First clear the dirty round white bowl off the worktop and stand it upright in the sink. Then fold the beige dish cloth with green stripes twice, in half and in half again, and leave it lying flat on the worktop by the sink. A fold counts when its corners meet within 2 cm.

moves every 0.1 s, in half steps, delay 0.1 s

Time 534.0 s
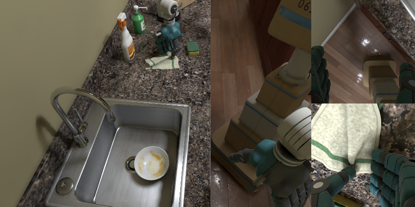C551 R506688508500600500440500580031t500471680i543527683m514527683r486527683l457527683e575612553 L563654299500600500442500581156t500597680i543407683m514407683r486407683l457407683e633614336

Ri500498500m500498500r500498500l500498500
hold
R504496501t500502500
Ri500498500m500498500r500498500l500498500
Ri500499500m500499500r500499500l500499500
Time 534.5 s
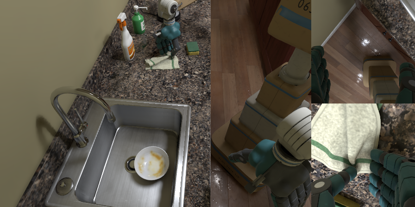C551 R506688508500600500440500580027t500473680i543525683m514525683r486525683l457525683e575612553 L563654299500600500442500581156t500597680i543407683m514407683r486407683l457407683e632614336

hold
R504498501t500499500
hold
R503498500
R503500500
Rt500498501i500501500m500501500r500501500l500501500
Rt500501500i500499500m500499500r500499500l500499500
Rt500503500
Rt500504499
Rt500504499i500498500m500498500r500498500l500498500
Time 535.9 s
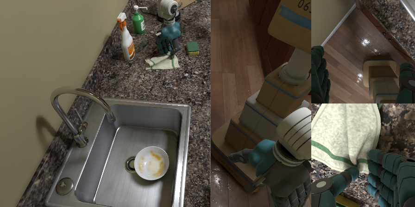C551 R506689508500600500440500580015t500480678i543521682m514521682r486521682l457521682e575612553 L563654299500600500442500581156t500597680i543407683m514407683r486407683l457407683e632614336

R503498500t500505499
R503498500t500502500
Rt500499502
R503500500t500497502i500500501m500500501r500500501l500500501
Rt500496502i500501501m500501501r500501501l500501501
Rt500496502
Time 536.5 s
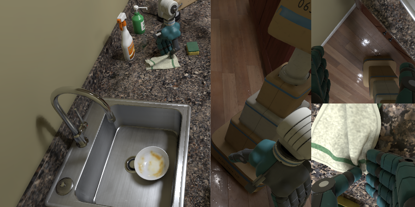C551 R506689508500600500440499580010t500483678i543518682m514518682r486518682l457518682e575612553 L563654299500600500442500581156t500597680i543407683m514407683r486407683l457407683e632614336

Rt500496502
R503498500
hold
R503500500t500499501
Rt500502499i500499500m500499500r500499500l500499500
Rt500505498i500497500m500497500r500497500l500497500
Rt500510496i500495499m500495499r500495499l500495499
R504498501t500511496i500495499m500495499r500495499l500495499
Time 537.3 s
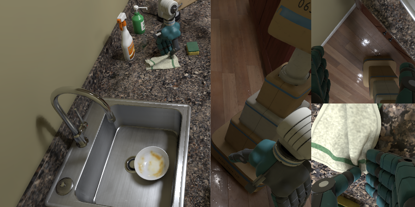C551 R506689508500600500440499580008t500483678i543517682m514517682r486517682l457517682e575612553 L563654299500600500442500581156t500597680i543407683m514407683r486407683l457407683e632614336

R504498501t500512495i500494498m500494498r500494498l500494498
Rt500510496i500495499m500495499r500495499l500495499
Rt500508497i500495499m500495499r500495499l500495499
R503498500
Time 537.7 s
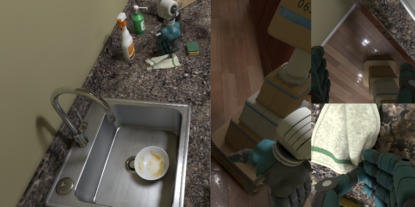C551 R506689508500600500440500580000t500493675i543511681m514511681r486511681l457511681e575612553 L563654299500600500442500581156t500597680i543407683m514407683r486407683l457407683e632614336

Rt500504500
R503500500t500503500i500498500m500498500r500498500l500498500
Rt500502500
Rt500503499i500497500m500497500r500497500l500497500
R503498500t500508496i500495498m500495498r500495498l500495498
Rt500509496i500494498m500494498r500494498l500494498
R503500500t500510496
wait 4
R503496500
R503494500
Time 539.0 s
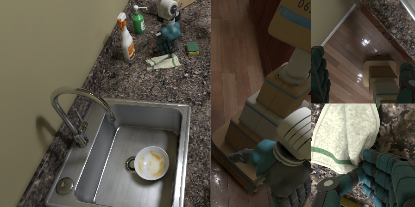C551 R506689508500600500440500580000t500494676i543509682m514509682r486509682l457509682e575612553 L563654299500600500442500581156t500597680i543407683m514407683r486407683l457407683e632614336

R503492500
R504490501
R504488501i500495498m500495498r500495498l500495498
R503486500
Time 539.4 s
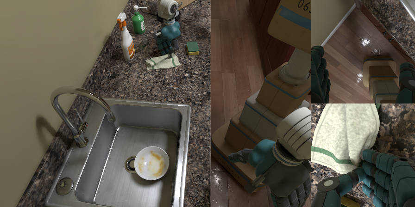C551 R506688508500600500440500580000t500494676i543509682m514509682r486509682l457509682e575611554 L562654299500600500442500581156t500597680i543407683m514407683r486407683l457407683e632614336

R503486500
R503486500
R504486501m500495498
R504484501i500495498l500495498
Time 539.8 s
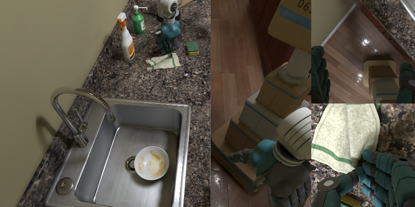C551 R506686508500600500440500580000t500494676i543509682m514509682r486509682l457509682e575609555 L563654299500600500442500581156t500597680i543407683m514407683r486407683l457407683e633614336

R504484501r500495498
R504486501
R503498500t500495505i500499502m500499502r500499502l500499502
hold
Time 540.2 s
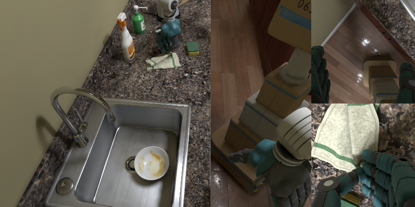C551 R506684508500600500440500580000t500494676i543509682m514509682r486509682l457509682e574607555 L563654299500600500442500581156t500597680i543407683m514407683r486407683l457407683e633614336

Rt500497504i500498501m500498501r500498501l500498501
Rt500500502i500495500m500495500r500495500l500495500
Rt500503501i500494500m500494500r500494500l500494500
Rt500505498i500497499m500497499r500497499l500497499
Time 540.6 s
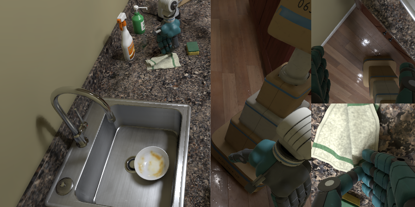C551 R506684508500600500440500580000t500490680i543508684m514508684r486508684l457508684e574608555 L563654299500600500442500581156t500597680i543407683m514407683r486407683l457407683e633614336

Rt500514494i500493497m500493497r500493497l500493497
Rt500522489i500489495m500489495r500489495l500489495
Rt500521489
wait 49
R501488496t500518491i500491496m500491496r500491496l500491496
R498478490501500501500t500515493i500493497m500493497r500493497l500493497
R492468482503498503500t500509495i500497497m500497497r500497497l500497497
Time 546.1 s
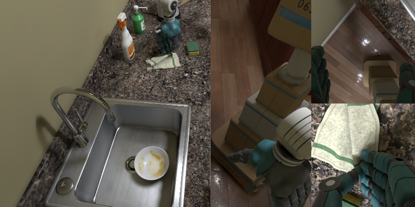C551 R505683507500600501440500580000t500492680i543506684m514506684r486506684l457506684e573608555 L563654299500600500442500581156t500597680i543407683m514407683r486407683l457407683e633614336

R486462476504496504500t500503499i500499499m500499499r500499499l500499499
R479464470504498504500t500492500i500507499m500506499r500506499l500507499
R473474464506498505500t500495501i500502500m500502500r500502500l500502500
R466482457507496507500t500491501i500507500m500507500r500507500l500507500
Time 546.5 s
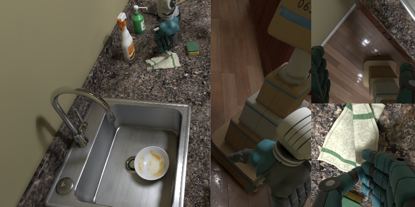C551 R501677502497600504439495579000t500490680i543509683m514509683r486509683l457509683e569611549 L563654299500600500442500581156t500597680i543407683m514407683r486407683l457407683e633614336

R464488453507496507500t500496501i500502500m500502500r500502500l500502500
R463492452507496507500t500492500i500507500m500507500r500507500l500507500
R464496453507496507500t500497500i500502500m500502500r500502500l500502500
R470504459506496505500t500492500i500507500m500507500r500507500l500507500
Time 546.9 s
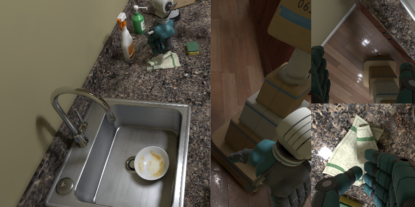C551 R492675492493599509437489577005t500483680i543515683m514515683r486515683l457515683e563620534 L562654299500600500442500581156t500597680i543407683m514407683r486407683l457407683e633614336

R477512466506498505500t500497500i500502500m500502500r500502500l500502500
R485514475504498504500t500492500i500507500m500507500r500507500l500507500
R491510483502498504500t500489500i500510500m500510500r500510500l500510500
R497504492t500488500i500511500m500511500r500511500l500511500
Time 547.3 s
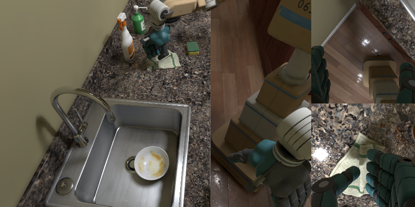C551 R487678485490599512436485575016t500478680i543520684m514520684r486520684l457520684e561626525 L563654299500600500442500581156t500597680i543407683m514407683r486407683l457407683e633614336

hold
R503498500501500501500
hold
R504496498
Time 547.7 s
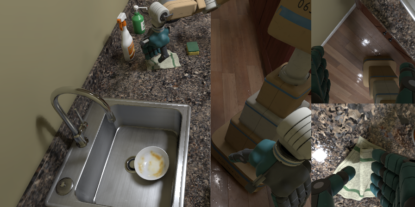C551 R486679485489599512436484575035t500469681i543529684m514529684r486529684l457529684e561626524 L563654299500600500442500581156t500597680i543407683m514407683r486407683l457407683e633614336

Rt500500499
R504500501501500501500t500501500
R504506501
R507508501500500503500i500499500m500499500r500499500l500499500
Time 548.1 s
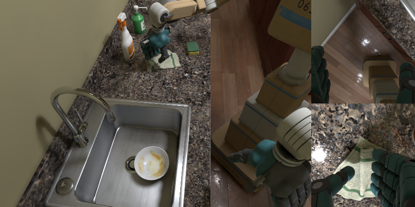C551 R486679485489599513436483575036t500468680i543529684m514529684r486529684l457529684e561627524 L563654299500600500442500581156t500597680i543407683m514407683r486407683l457407683e633614336

R508508500
R508506500
R507506498
R506506500
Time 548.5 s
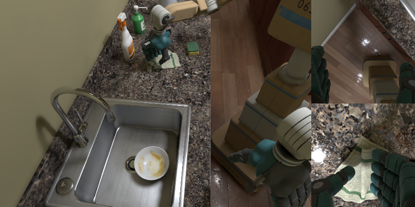C551 R487682485488598513436482575035t500468680i543529684m514529684r486529684l457529684e563628524 L563654299500600500442500581156t500597680i543407683m514407683r486407683l457407683e633614336

R507506501
R507504501
R506502500
R503502500
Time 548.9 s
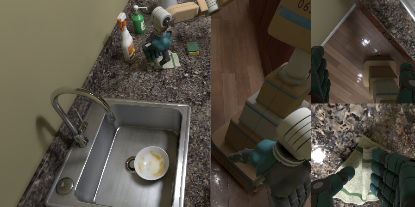C551 R488684485488598513436482575035t500468680i543529684m514529684r486529684l457529684e564629524 L563654299500600500442500581156t500597680i543407683m514407683r486407683l457407683e633614336

R503502500
R503502500
R503502503
R503502503
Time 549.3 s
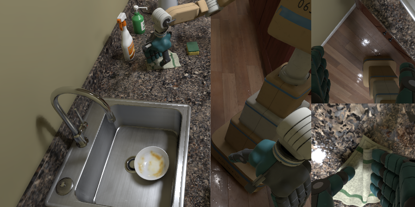C551 R488686485488598513436482575035t500468680i543529684m514529684r486529684l457529684e564630523 L563654299500600500442500581156t500597680i543407683m514407683r486407683l457407683e633614336

R503502500
R503502500
R503502500
R503502500t500499500
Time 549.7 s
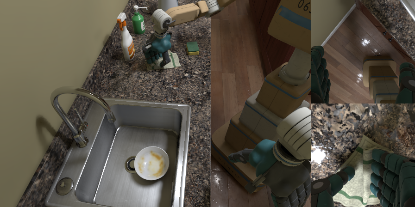C551 R488687485488598513436482575034t500468680i543529684m514529684r486529684l457529684e565631523 L563654299500600500442500581156t500597680i543407683m514407683r486407683l457407683e633614336

R503496500
hold
hold
hold
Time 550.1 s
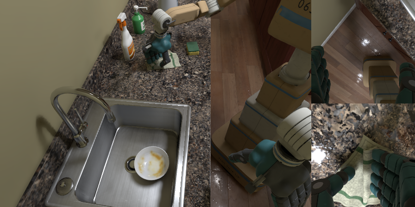C551 R488687485488598513436482575034t500468680i543529684m514529684r486529684l457529684e565631523 L563654299500600500442500581156t500597680i543407683m514407683r486407683l457407683e633614337

hold
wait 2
R504498501500500497500
R504498501498502496500t500498500i500501500m500501500r500501500l500501500
R503498500496502496500
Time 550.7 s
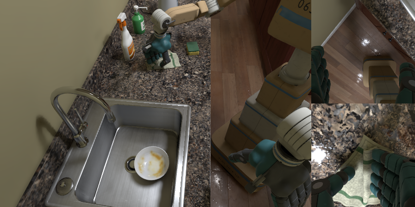C551 R488687485489599513436483575034t500468680i543529684m514529684r486529684l457529684e564630523 L563654299500600500442500581156t500597680i543407683m514407683r486407683l457407683e633614336

R503500500t500496500i500503500m500503500r500503500l500503500
R503498500497500497500t500494500i500503500m500503500r500503500l500503500
Rl500503500
R504498498497500497500t500490501i500507500m500507500r500507500l500507500
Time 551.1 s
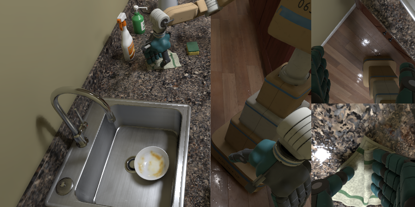C551 R488687485492599510436487576039t500466680i543531684m514531684r486531684l457531684e563629523 L563654299500600500442500581156t500597680i543407683m514407683r486407683l457407683e633614336

R506498497t500493501i500505500m500505500r500505500l500503500
R506498497496500499500t500487501i500510500m500510500r500510500l500508500
Rt500491500i500506500m500506500r500506500l500503500
R504498498499500499500t500485500i500511500m500511500r500511500l500506500
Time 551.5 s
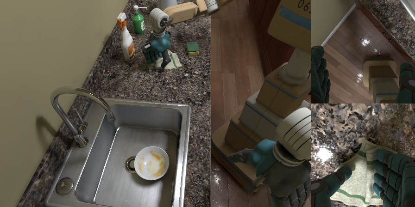C551 R489687484493599508436489576053t500460680i543538684m514538684r486538684l457538684e563629524 L563654299500600500442500581156t500597680i543407683m514407683r486407683l457407683e633614336

R506498497499500499500t500489500i500507500m500507500r500507500l500502500
R507500495497500497500t500485499i500511499m500512499r500512499l500506500
Ri500504500m500509499l500502500
R506498497499500499500t500484499i500506500m500513499r500508500l500506500
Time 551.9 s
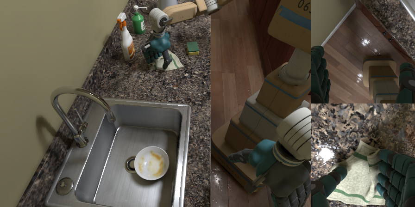C551 R489687484495600507436492576072t500449680i543547683m514547683r486547683l457547683e563628524 L563654299500600500442500581156t500597680i543407683m514407683r486407683l457407683e633614336

Rt500486499m500512499r500504500
Rm500511499
Rt500493500
Rt500503501i500498500m500501500r500498500l500498500
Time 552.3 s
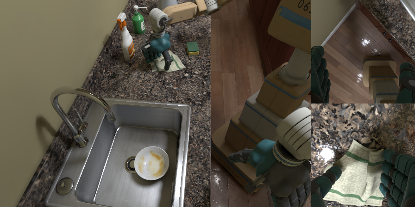C551 R489687483496600506436492576089t500437679i543552683m514552683r486552683l457552683e563628524 L563654299500600500442500581156t500597680i543407683m514407683r486407683l457407683e633614336

Rt500512501i500496500m500497500r500496500l500496500
Rt500519500i500493500m500494500r500493500l500493500
R503496500500500500500t500521499i500492500m500493500r500492500l500492500
Rt500514499m500494500
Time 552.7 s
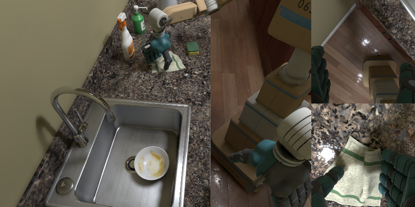C551 R489687483496600506436493576076t500447680i543548683m514548683r486548683l457548683e563628524 L563654299500600500442500581156t500597680i543407683m514407683r486407683l457407683e633614336

R503490500i500494500m500494500r500494500l500494500
R503484500t500504500i500494500m500494500r500494500l500494500
R504482501t500501501
R504484501t500498501i500501500m500501500r500501500l500501500
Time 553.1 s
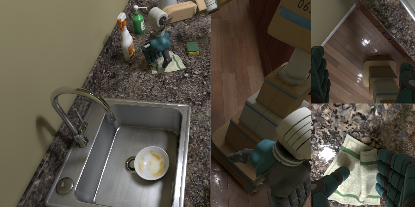C551 R489686483496600506436493576059t500457679i543541683m514541683r486541683l457541683e562628524 L562654299500600500442500581156t500597680i543407683m514407683r486407683l457407683e633614336

R503484500501500501500t500497501
R498484496503500503500
R497486494504498504500
R497488494506498505500t500501500i500499500m500499500r500499500l500499500
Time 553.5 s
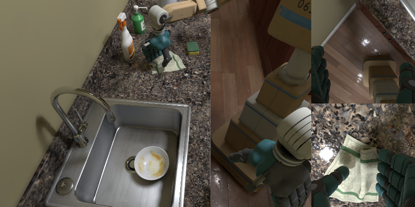C551 R489683483495600507436491576062t500455680i543543683m514543683r486543683l457543683e562627524 L563654299500600500442500581156t500597680i543407683m514407683r486407683l457407683e633614336

R496490496505500507500t500505500i500495500m500495500r500495500l500495500
R496492496503500506500
R497494494504500504500t500505500i500495500m500495500r500495500l500495500
R495494493504500504500t500505500i500495500m500495500r500495500l500495500
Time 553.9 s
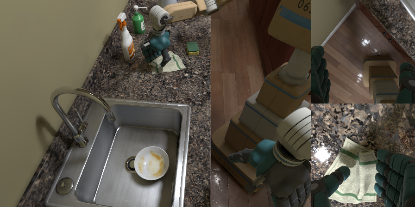C551 R487682482491599511435486575055t500458680i543539683m514539683r486539683l457539683e562628522 L563654299500600500442500581156t500597680i543407683m514407683r486407683l457407683e633614336

R494494492504500504500t500507500i500494500m500494500r500494500l500494500
R493494493t500511500i500490500m500490500r500490500l500490500
R494496492t500505499i500499500m500499500r500499500l500499500
R495496493t500501500i500499500m500499500r500499500l500499500
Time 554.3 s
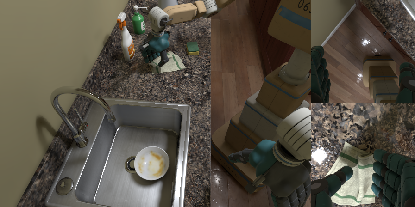C551 R485682480489598513436483575040t500465680i543531683m514531683r486531683l457531683e561629519 L563654299500600500442500581156t500597680i543407683m514407683r486407683l457407683e633614336

R494494492t500504500i500496500m500496500r500496500l500496500
R495496493t500506499i500496500m500496500r500496500l500496500
R499502499t500503500
R501506501t500504499i500499500m500499500r500499500l500499500
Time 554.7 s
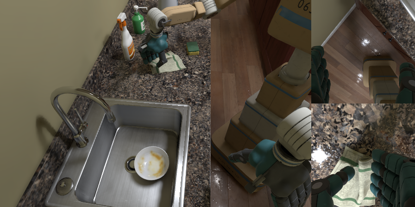C551 R483682479489599513436483575034t500469680i543528683m514528683r486528683l457528683e560629516 L563654299500600500442500581156t500597680i543407683m514407683r486407683l457407683e633614336

R503508503t500510497i500496499m500496499r500496499l500496499
R503508503t500501500i500499500m500499500r500499500l500499500
R504506501t500505499i500497499m500497499r500497499l500497499
R503506500t500496502i500501501m500501501r500501501l500501501
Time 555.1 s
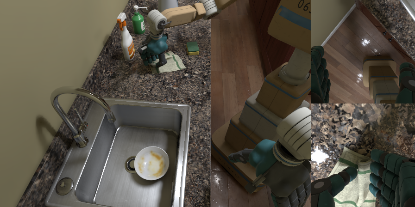C551 R483685479489599513436483575027t500473679i543526683m514526683r486526683l457526683e560630516 L563654299500600500442500581156t500597680i543407683m514407683r486407683l457407683e633614336

R503504500
R504502501
R504500501
R504500501
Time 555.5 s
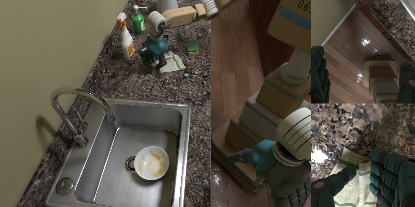C551 R483687479489599513436483575031t500471680i543527684m514527684r486527684l457527684e561631516 L563654299500600500442500581156t500597680i543407683m514407683r486407683l457407683e633614336

R503500500
R504500498
R504500498
R503502500
R503496500
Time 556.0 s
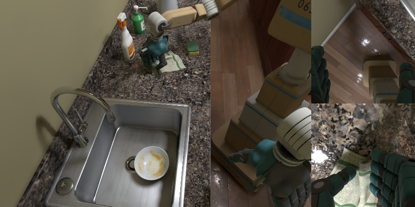C551 R483687479489599513436483575030t500471680i543527684m514527684r486527684l457527684e561631515 L563654299500600500442500581156t500597680i543407683m514407683r486407683l457407683e633614336

hold
Rt500498501
hold
hold
hold
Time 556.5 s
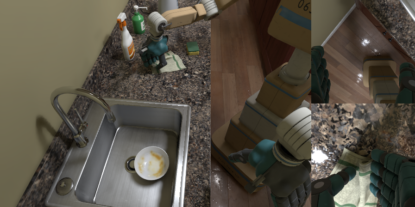C551 R483687479489599513436483575031t500471680i543527684m514527684r486527684l457527684e561631515 L563654299500600500442500581156t500597680i543407683m514407683r486407683l457407683e633614337

Ri500499500m500499500r500499500l500499500
R501498501499500499500
R501500501497500497500
R501500501496500499500t500498501
R504498501496500499500t500496500i500502500m500502500r500502500l500502500
